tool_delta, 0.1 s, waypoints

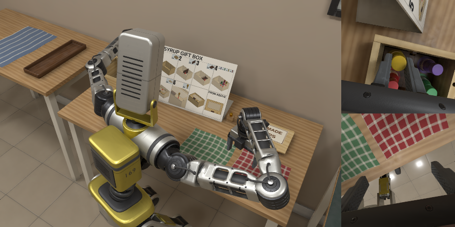R 273 959 815, 0 100 0, 68 0 -73, 110. L -154 1022 1493, 32 93 -19, -51 0 -86, 23. Base. Camera 1150, 0 67 74, 100 0 0

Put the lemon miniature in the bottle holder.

R499500500 L498501501500500500478 B500500500
